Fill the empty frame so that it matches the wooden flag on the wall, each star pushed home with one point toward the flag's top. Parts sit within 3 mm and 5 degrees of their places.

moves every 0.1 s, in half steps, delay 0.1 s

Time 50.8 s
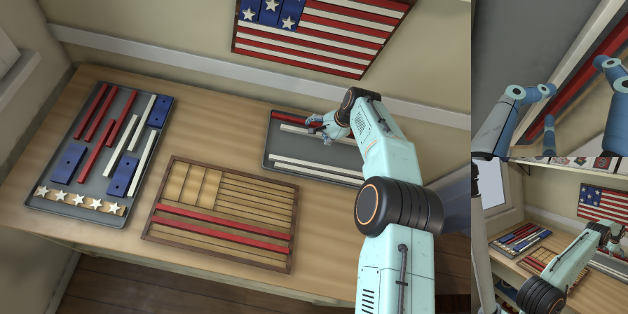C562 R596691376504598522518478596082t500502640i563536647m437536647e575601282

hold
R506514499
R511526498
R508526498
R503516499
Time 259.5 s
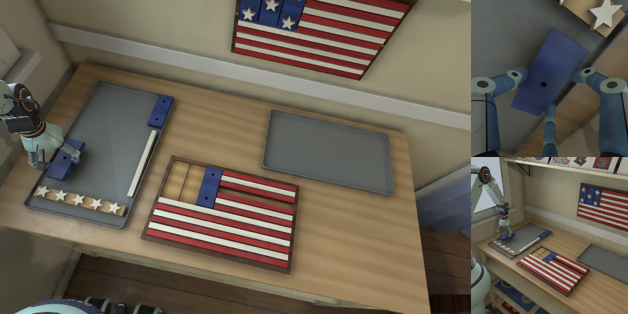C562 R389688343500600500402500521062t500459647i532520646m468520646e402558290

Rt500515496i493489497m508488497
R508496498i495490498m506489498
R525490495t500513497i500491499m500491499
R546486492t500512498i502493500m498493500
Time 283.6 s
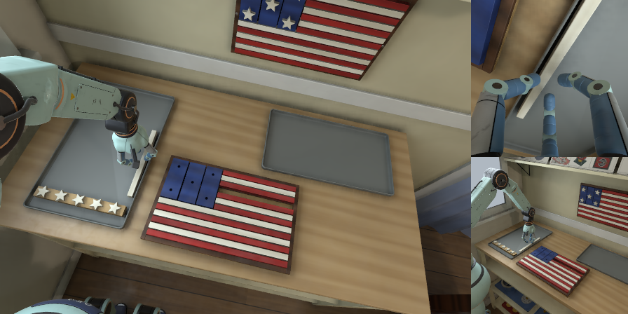C562 R443690347500600500402500518031t500476646i520511646m480511646e431561292

hold
hold
hold
R498506496
R497510493499498502500
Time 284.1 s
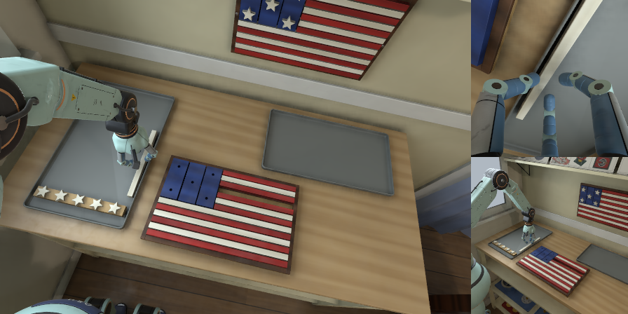C562 R443690347500600500402500518032t500476646i520512646m479512647e431561292

R499510494
R500508500
R496504502
R492502502
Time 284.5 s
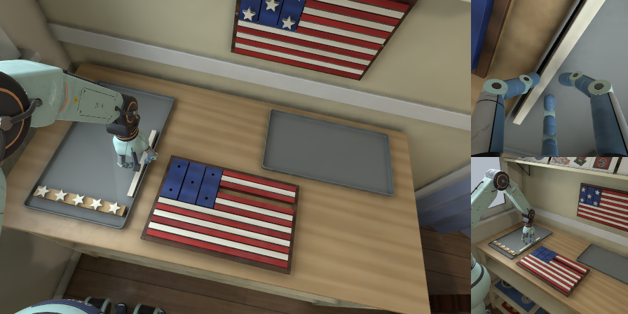C562 R443693346499600499401500517032t500476646i520512646m479512647e431562293

R489500502
R492502502
R492504502
R493506500
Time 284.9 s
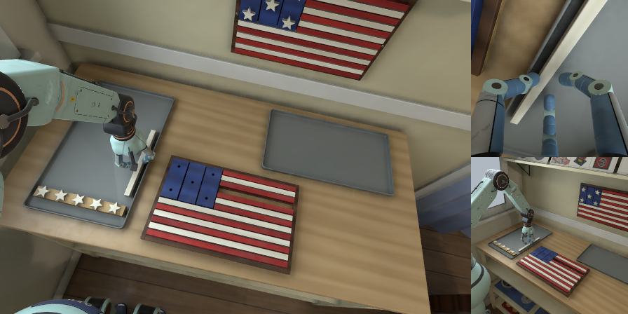C562 R441693346500600500401500517032t500476646i520512646m479512647e430562293

R494508501
R494508501
R494506501
R496506499
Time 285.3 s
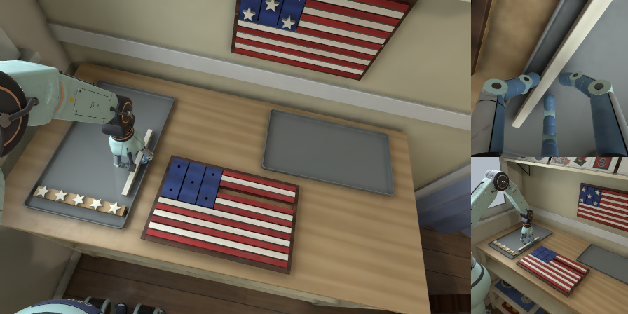C562 R440694347500600500401500517032t500476646i520512646m479512647e430563294

hold
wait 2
Rt500504500i496498500m504498500
hold
Rt500504500i496498500m504498500
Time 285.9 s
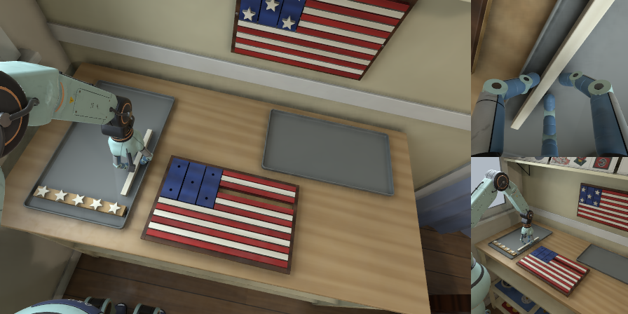C562 R439695347500600500401500517030t500476646i520511647m480511647e430564294

Rt500504500i496498500m504498500
Rt500500501i499499500m501500500
Rt500505497i493495496m508495496
Rt500512494i486491491m514491491
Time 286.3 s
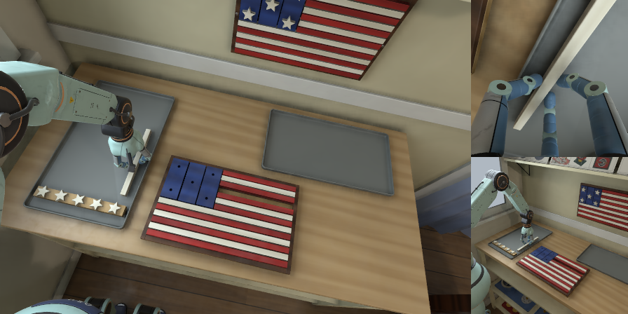C562 R439695347500600500401500517022t500480647i516510647m484510647e430564294

Rt500516492i482489488m518489488
Ri487490492m512490492
Ri490490494m510491494
Ri491491494m509491494
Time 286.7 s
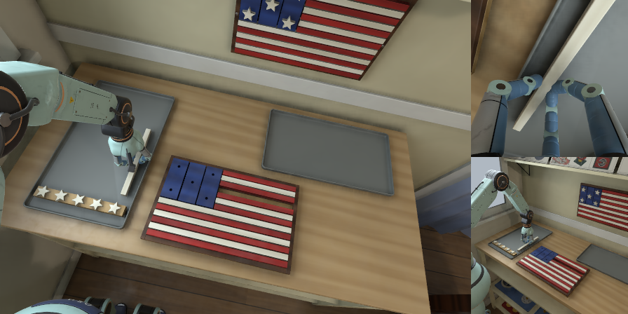C562 R439695347500600500401500517010t500481646i506508642m494508642e430564294

hold
hold
hold
R500494500
R500488500
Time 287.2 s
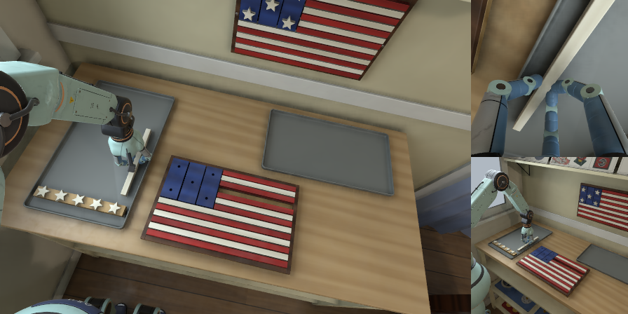C562 R439695347500600500401500517010t500481646i506508642m494508642e430563294

R500484500
R501482498
R506476499
R508472498
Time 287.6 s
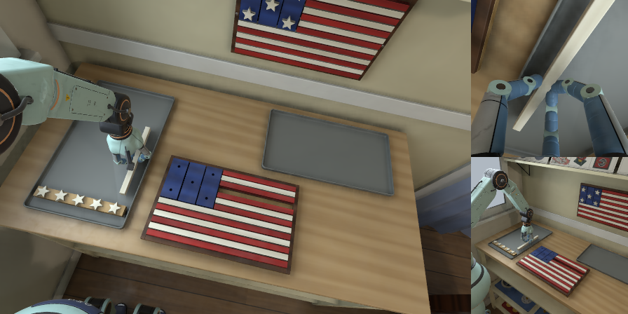C562 R440690346500600500401500517010t500481646i506508642m494508642e429561292

R506482499
hold
hold
R508492498500502500500
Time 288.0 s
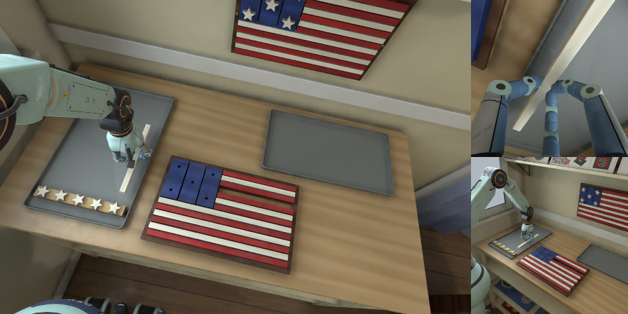C562 R440688346500600500401500517010t500481646i506508642m494508642e430559291

R517482497500504500500
R518480495500504500500
R520480492500506500500
R539476488500514500500
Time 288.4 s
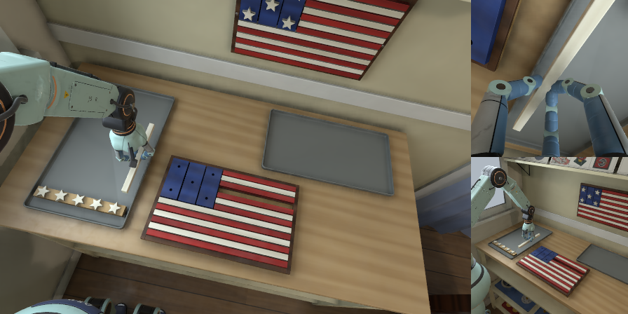C562 R443685345499600500402500519010t500481646i506508642m494508642e431558289

R560474482497522501500
R564484483496528502500
R563494485497532501500
R560500485497532501500
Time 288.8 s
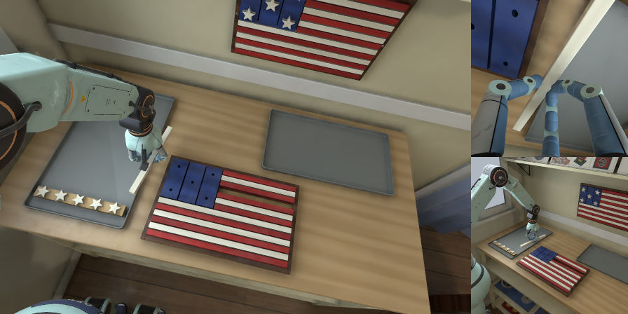C562 R457680341498600498408499540010t500481646i506508642m494508642e438556285

R562500484497532501500
R563500482497534501500
R562500484497534501500
R560500485497532501500
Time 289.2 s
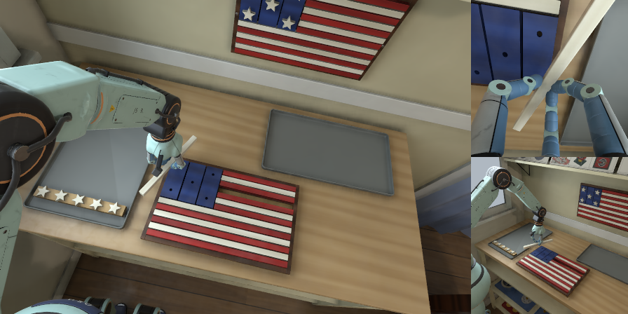C562 R471680338497600497421499561010t500481646i506508642m494508642e445557284

R562500484497532501500
R562500484497534501500
R562502484497534501500
R560502485497532501500
